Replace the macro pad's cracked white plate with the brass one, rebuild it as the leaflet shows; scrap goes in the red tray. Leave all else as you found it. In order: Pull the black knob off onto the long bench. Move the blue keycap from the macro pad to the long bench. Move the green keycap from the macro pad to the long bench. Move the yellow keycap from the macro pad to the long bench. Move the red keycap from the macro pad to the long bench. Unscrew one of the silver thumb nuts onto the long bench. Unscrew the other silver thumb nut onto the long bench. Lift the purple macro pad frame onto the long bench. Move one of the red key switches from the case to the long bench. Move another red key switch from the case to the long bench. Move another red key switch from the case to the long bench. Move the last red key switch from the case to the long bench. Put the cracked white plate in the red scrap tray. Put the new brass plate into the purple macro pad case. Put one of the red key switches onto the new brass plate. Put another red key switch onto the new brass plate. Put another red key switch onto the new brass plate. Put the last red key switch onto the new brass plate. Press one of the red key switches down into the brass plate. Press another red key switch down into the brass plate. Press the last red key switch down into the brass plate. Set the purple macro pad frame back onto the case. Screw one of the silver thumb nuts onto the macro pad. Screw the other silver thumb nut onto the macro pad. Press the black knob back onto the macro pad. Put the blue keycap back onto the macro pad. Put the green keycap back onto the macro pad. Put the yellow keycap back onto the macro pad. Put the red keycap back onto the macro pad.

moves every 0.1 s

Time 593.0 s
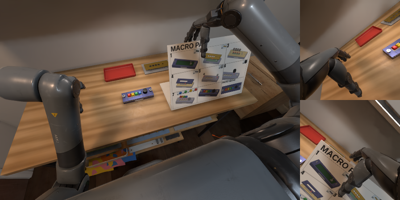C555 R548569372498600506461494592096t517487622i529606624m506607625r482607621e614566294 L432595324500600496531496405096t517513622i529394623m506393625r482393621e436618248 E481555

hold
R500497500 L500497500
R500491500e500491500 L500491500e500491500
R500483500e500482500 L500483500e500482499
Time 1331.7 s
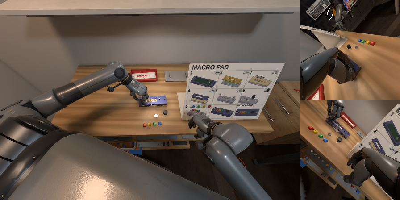C556 R554636304500600501478499597031t517523623i526571625m506571625r487540567e598605203 L485639347499600505402498520014t517469623i525438624m506438625r487459566e397586297 E522556

L500500499499454498500e484506463
L501500499500454498500e493515462
L501500500500454498500e503525461
L501500500500455498500e514534461
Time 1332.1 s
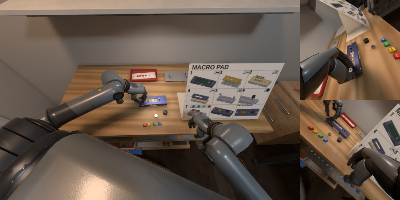C556 R554636304500600501478499597031t517523623i526571625m506571625r487540567e598605203 L487638347499600502411500454014t517469623i525438624m506438625r487459566e394592281 E522556

L502500500499454499500e525540462
L502500500499454499500e534541466
L501500500500454499500
L501501499500454499500
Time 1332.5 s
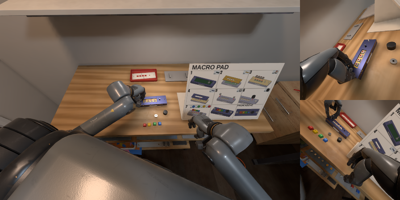C556 R554636304500600501478499597031t517523623i526571625m506571625r487540567e598605203 L488639348500600500452500412014t517469623i525438624m506438625r487459566e407608267 E522556

L501500500499454500500r500500501
L502500501499454500500
L502500501499460500500
L502500500499469500500e535512504
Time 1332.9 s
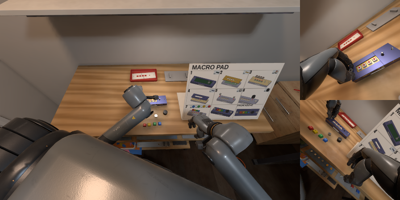C556 R554636304500600501478499597031t517523623i526571625m506571625r487540567e598605203 L488638349503600499520499402014t517469623i525438624m506438625r487459567e427619262 E522556

L501500500500481500500
L500500500500492500500
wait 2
Li500499500m500501500
Lt500496500i500504500m500505500
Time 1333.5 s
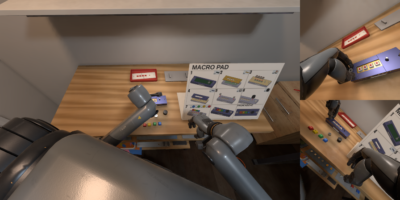C556 R554636304500600501478499597031t517523623i526571625m506571625r487540567e598605203 L488638350503600499531498405014t517469623i525438624m506438625r487459567e433621263 E522556

Lm500505500
Lt500496500m500505500
Lt501500500i500501500m500501499
L500500500500504501500t501496499m500503499r500500499
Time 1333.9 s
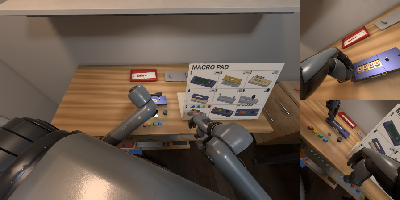C556 R554636304500600501478499597031t517523623i526571625m506571625r487540567e598605203 L488638350503600499531498405009t517467624i525441625m506442625r487459567e433621263 E522556

L500500500500509501500t501492498i500503499m500504498r500500497
L500500499500517500500t500491497i500504499m500505498
L500500499501524500500t500491497i500505498r500500497
L500500500501528501500m500505498r500500497
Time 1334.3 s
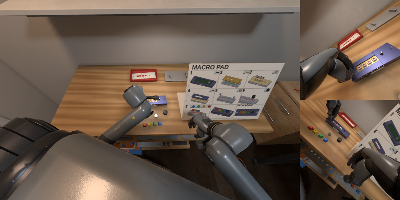C556 R554636304500600501478499597031t517523623i526571625m506571625r487540567e598605203 L489639349502600499508499400007t517465623i525441625m506442625r487459564e425618263 E522556

L500500500501529501500r500500497
L499500500501529501500i500504499r500500497
L499500499501529501500
L499500499501529501500r500500497
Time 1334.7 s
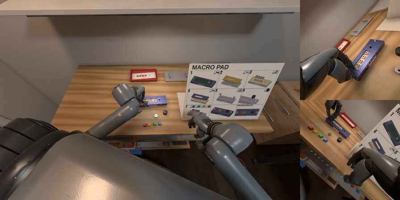C556 R554636304500600501478499597031t517523623i526571625m506571625r487540567e598605203 L488639348499600501465500406007t517465623i525441624m506443625r487459560e412612265 E522556

L499500500500529500500
L500500500500529500500
L500500500501529501500r500499498
L500500500501529501500
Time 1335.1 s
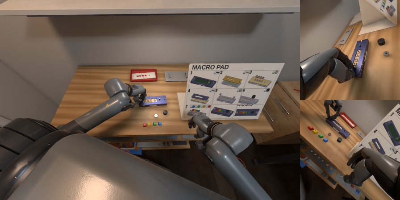C556 R554636304500600501478499597031t517523623i526571625m506571625r487540567e598605203 L488639347498600502429500430006t517465623i525442624m506443625r487459558e401603271 E522556

L499500500500529501500
L499500500500529501500r500498499
L500500500501529501500
L500500500501529501500
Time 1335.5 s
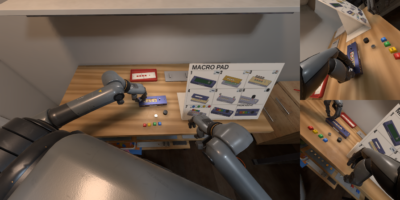C556 R554636303500600501478499597031t517523623i526571625m506571625r487540567e598605203 L487639347498600505406499466006t517465623i525442624m506443625r486457556e394591282 E522556

L499500500500529501500
L499500500500529501500
L500500500500529501500
L500500500500530501500
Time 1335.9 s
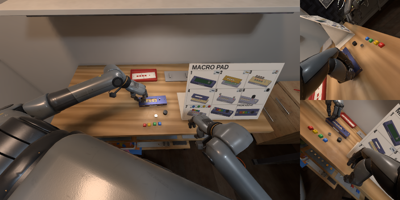C556 R554636303500600501478499597031t517523623i526571625m506571625r487540567e598605203 L486639346498600506400498504006t517465623i525442624m506443625r486457556e394584293 E522556

L500500500500530501500
L500500500501529501500
L500500500501529501500
L500500500501529501500
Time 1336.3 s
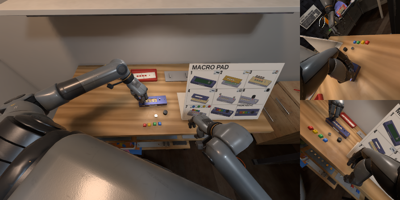C556 R554636303500600501478499597031t517523623i526571625m506571625r487540567e598605203 L485639347500600508411497546006t517465623i525442624m506443625r486457556e400584302 E522556

L500500501501529501500
L500500501501529501500
L500499500501529502500
L500499500500525502500
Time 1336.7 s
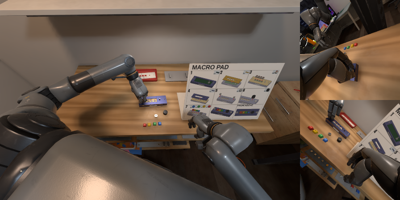C556 R554636304500600501478499597031t517523623i526571625m506571625r487540567e598605203 L484639348503600509443494582006t517465623i525442624m506443625r486457556e407584310 E522556

L500500501500519501500t500493498
L500500500500512500500
Lt500495499i500503499m500503498
Lr500501501
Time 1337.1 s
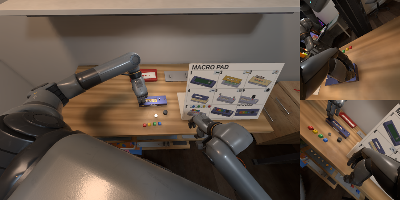C556 R554636304500600501478499597031t517523623i526571625m506571625r487540567e598605203 L484639348504600508460494592007t517466623i525442624m506443625r486457556e411584314 E522556

Lt500494499m500503499
hold
Lt500497499i500501499m500501499
Lt500500499i500499500m500500499r500499499
Lt500501500m500499500
Lt500502500i500498500m500498500
Lt500502500
hold
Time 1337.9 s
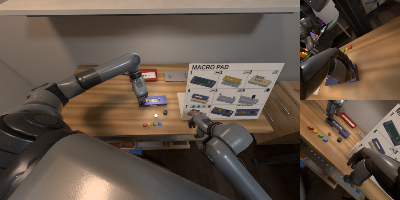C556 R554636304500600501478499597031t517523623i526571625m506571625r487540567e598605203 L484639348504600508460494591012t517468623i525439624m506441625r486457556e411584314 E522556

L500500500500495500500
L500499500500485500500t500499500
L499500499499473499500t500499500
L499500499499463498500m500498500r500501502
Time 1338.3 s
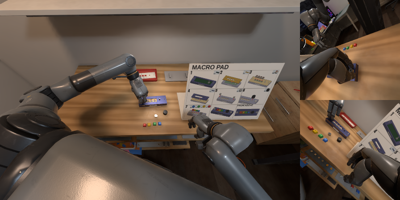C556 R554636303500600501478499597031t517523623i526571625m506571625r487540567e598605203 L484639347502600508436495576012t517468623i525439624m506440625r486457556e407584310 E522556

L500500499499457498500
L500500499499454498500
L500500499499454497500
L500500499499454497500r500500501
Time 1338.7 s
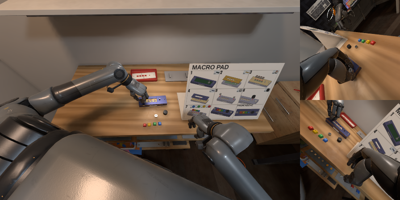C556 R554636304500600501478499597031t517523623i526571625m506571625r487540567e598605203 L485639347500600507404498528012t517468623i525439624m506438625r487458558e396583297 E522556

L501500499498454498500
L501500500499455498500e492513465
L502500500499455497500e502528460
L501499500499454497500e513539458
